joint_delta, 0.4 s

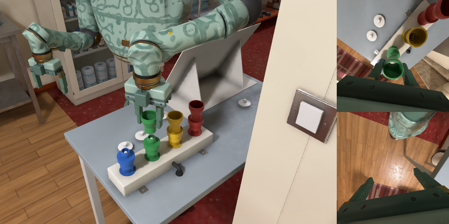R joints 2 -2 3 118 69 -160 67, 332 -250 84, 0 0 -100, 0 100 0, 110. L joints 80 41 -90 86 110 -97 74, 505 242 181, 0 0 -100, 2 100 0, 47. Torso joints 439. Base. Camera 1072 511 675, -75 -28 -60, -35 94 -1

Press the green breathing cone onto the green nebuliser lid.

L486499500494485513491491 B500500500
